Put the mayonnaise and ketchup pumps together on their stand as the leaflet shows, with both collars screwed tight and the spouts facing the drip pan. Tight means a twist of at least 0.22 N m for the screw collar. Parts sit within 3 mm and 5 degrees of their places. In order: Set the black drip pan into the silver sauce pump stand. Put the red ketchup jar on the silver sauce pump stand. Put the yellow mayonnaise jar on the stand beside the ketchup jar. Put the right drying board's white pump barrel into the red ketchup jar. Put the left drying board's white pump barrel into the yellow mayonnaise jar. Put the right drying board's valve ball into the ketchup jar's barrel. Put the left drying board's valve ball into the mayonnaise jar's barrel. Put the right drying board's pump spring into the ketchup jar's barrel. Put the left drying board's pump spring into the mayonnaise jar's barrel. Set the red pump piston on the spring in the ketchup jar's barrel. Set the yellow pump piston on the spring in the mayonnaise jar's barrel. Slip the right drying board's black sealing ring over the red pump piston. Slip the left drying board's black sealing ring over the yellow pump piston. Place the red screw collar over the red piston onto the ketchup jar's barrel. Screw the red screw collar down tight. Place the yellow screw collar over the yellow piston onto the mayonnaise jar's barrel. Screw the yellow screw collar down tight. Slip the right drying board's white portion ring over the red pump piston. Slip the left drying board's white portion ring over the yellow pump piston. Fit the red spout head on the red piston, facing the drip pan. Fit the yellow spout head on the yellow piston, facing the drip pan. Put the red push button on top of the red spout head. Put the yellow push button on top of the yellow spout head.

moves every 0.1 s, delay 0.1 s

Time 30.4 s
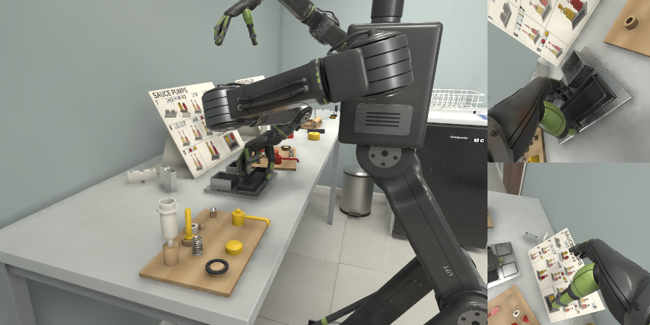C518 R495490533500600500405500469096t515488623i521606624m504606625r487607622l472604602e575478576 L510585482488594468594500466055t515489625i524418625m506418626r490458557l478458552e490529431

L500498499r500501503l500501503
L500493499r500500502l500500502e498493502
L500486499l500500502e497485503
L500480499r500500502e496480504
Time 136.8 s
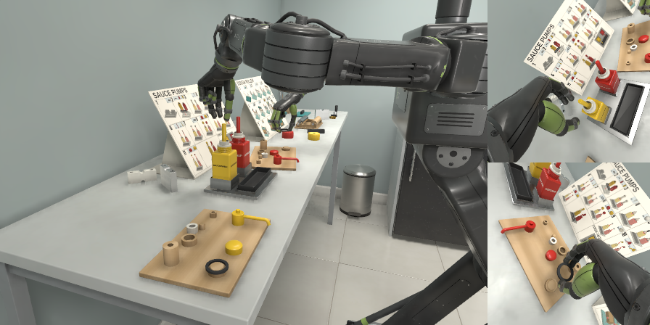C518 R540567567500600500408500461034t515522624i524571625m506571625r490542556l478542551e635504581 L486537466500600501554501416035t515478624i524428626m506428625r490460566l479461560e520501372

R482463470e479486500 L501508453t500502500i500498500
R482466469 L502511454t500503500i500497500m500498500
R479471466 L502512455m500498500
R477479463 L501514455499500500500t500503500i500498500m500497500
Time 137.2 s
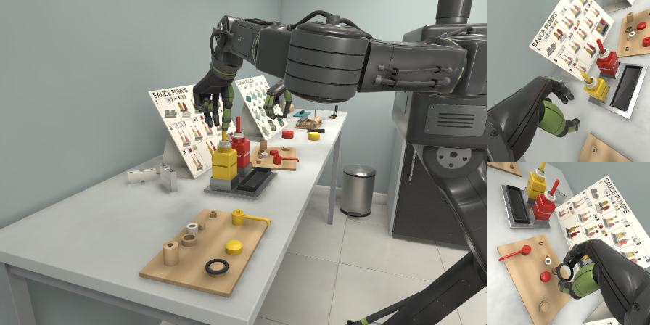C518 R531550553500600500408500461034t515522624i524571625m506571625r490542556l478542551e624498581 L486541445501600501554501416041t515481624i524425626m506425625r490460566l479461560e530504353

R476482461 L501513455
R476485460e463483492 L502513456t500503500i500498500m500497500
R475486460e462482489 L503513455t500502500
R474486462e461484486 L503512455t500502500i500497500m500498500
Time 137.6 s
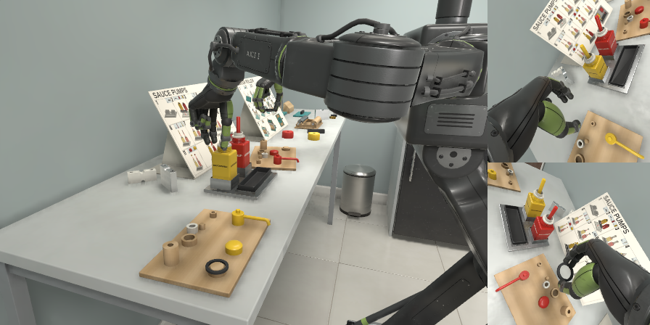C518 R520543536500600500408500461034t515522624i524571625m506571625r490542556l478542551e608491578 L486547426500600501554500416046t515484624i524423626m506422625r490460566l479461560e540507340

R473487462e461486484 L504512455
R473487462e461486481 L504511456t500503500i500497500m500498500
R474487462e463487479 L503512456t500502500
R475487463e465488477 L503513456t500503500i500497500m500497500
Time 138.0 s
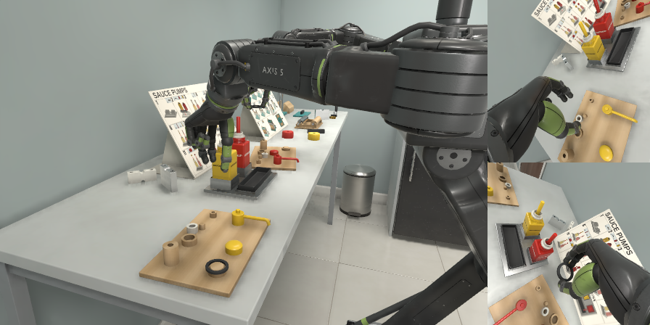C518 R508538520500600500408500461034t515522624i524571625m506571625r490542556l478542551e591485570 L487553406500600501554500416051t515486624i524420626m506420625r490460566l479461560e553508330

R477490465499500501500e468490478 L503512456
R481497468 L504513456t500502500m500498500
R488508476 L503518459
R495517484500500501500 L503525464
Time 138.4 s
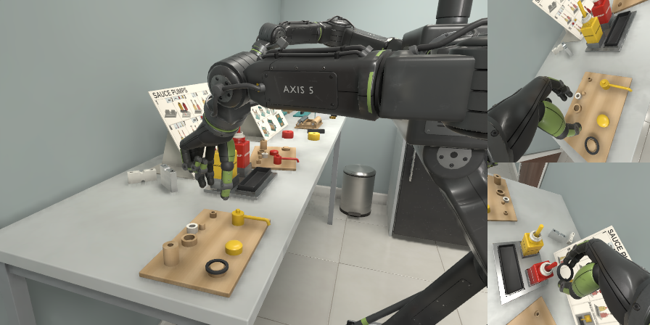C518 R498535505500600500408500461034t515522624i524571625m506571625r490542556l478542551e579482562 L488559387500600501554500416056t515489624i524418626m507418625r490460566l479461560e563506325

R499520493 L503528472499500501500
R501521498 L503529478
R501521501 L503526485
R501520500e496506498 L502522490
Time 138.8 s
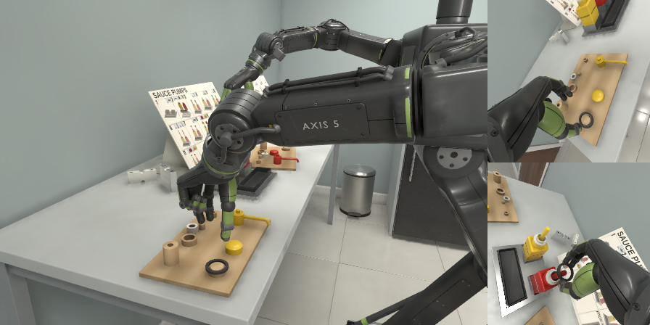C518 R497544501499600500408499461034t515522624i524571625m506570625r490542556l478542551e577486561 L488572375500600500554500416056t515489624i524418626m507417625r490460566l479461560e566507324

R502518500 L501517494
R502512500 L502512498
R502506501 L502506500
R502502501
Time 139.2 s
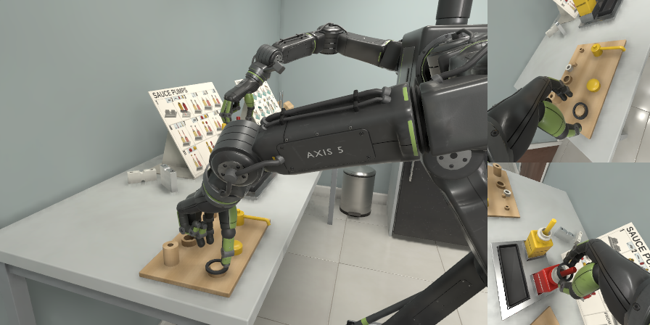C518 R497551501499600500408499461034t515522624i524571625m506570625r490542556l478542551e576487561 L489579373500600500554500416056t515489624i524418626m507417625r490460566l479461560e566508324

hold
hold
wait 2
R501499502 L501498502
L501498503
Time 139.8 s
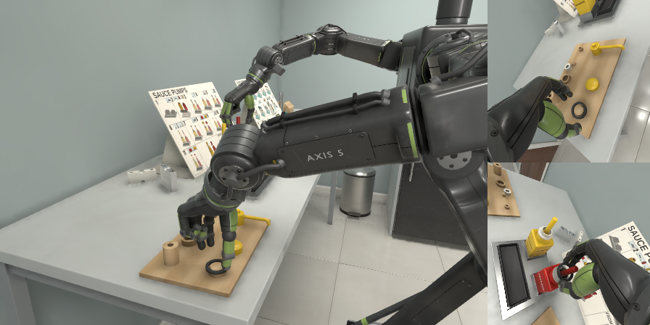C518 R497552501499600500408499461034t515522624i524571625m506570625r490542556l478542551e576488561 L489579373500600500554500416056t515489624i524418626m507417625r490460566l479461560e565508324

R501499502
hold
hold
R502501501 L502504501
R502503501 L503509502t500498500m500501500
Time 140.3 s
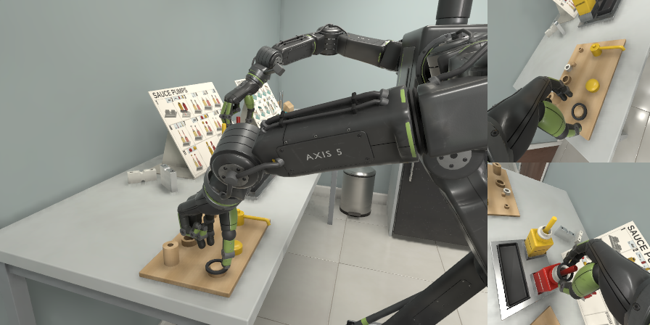C518 R497552502499600500408499461034t515522624i524571625m506570625r490542556l478542551e576488561 L488579374499600500554500416056t515489624i524418626m507417625r490460566l479461560e565508324

R501504501 L503511502t500499500i500501500
R501503500 L502511501t500499500
R501503500 L502510501t501494500i499503500m500502500r500500499l500500499
R501502501 L502508501t500499500i499500500m500501500r500500501l500499500
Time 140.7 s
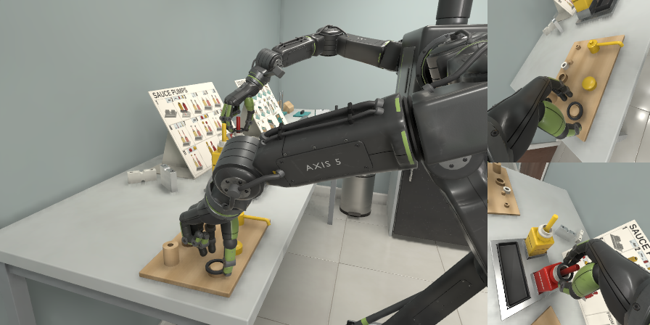C518 R497554502499600500408499461034t515522624i524571625m506570625r490542556l478542551e576489561 L489585374500600500554500416054t515488624i524418626m507418625r490460566l479461560e564509325

R501501501 L501504500t500495500i500502500m500503500r500500499
Lt500502500i501500500m500501500r500500501l500500501
L501499501
Lm500499500
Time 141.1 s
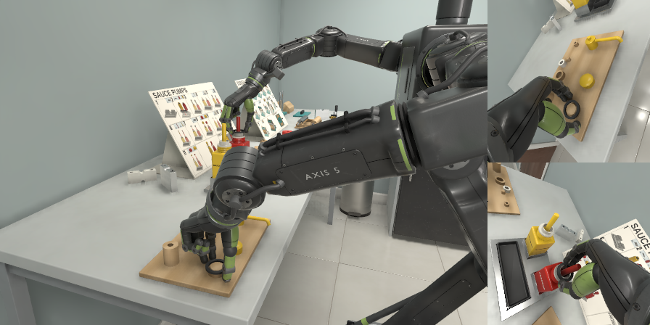C518 R497555502499600500408499461034t515522624i524571625m506570625r490542556l478542551e576489561 L489587374500600500554500416051t515486624i524420626m506420625r490460566l478461560e564509325

Lt500499500i499501500m500501500
Lt500494500i499503500m500503500r500500499l500500499
L501498501t500499500i500501500m500501500
R501499500 Lt500495500i500503500m500502500
Lt500501500i500501500
Lt500496500i500503500m500503500
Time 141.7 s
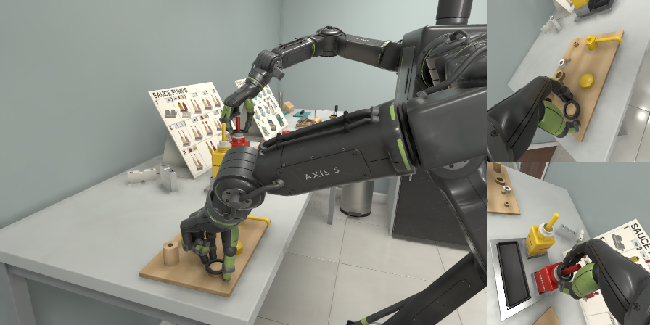C518 R497555502499600500408499461034t515522624i524571625m506570625r490542556l478542551e576489561 L489587374500600500554500416044t515482624i524423626m506423625r490460566l478461559e564509325

R502501501 Lt500497500i500505500m500505500r500500501
R501502500 Li500502500m500502500r500499500
R501503500 Lt500497500i500505500m500504500r500500501
R501502500 Lt500496500i500506500m500505500
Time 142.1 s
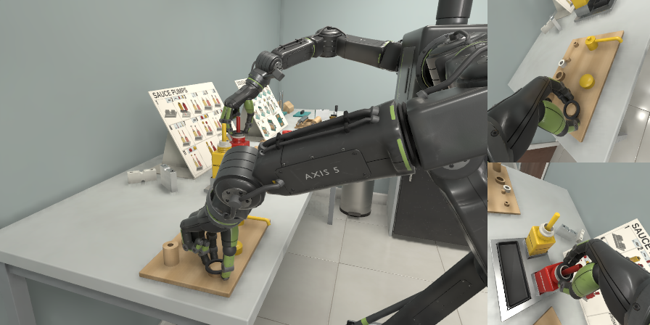C518 R496555502499600500408499461034t515522624i524571625m506570625r490542556l478542551e575490561 L489587374500600500554500416038t515480624i524426626m506426625r490460566l478461559e564509325

R501502500 Lt500496500
Lt500499500i500502500m500501500
R502500501 Lt500494499i500502499m500501499r500500499
Lt501489498i499504499m500503499r500500497l501500498
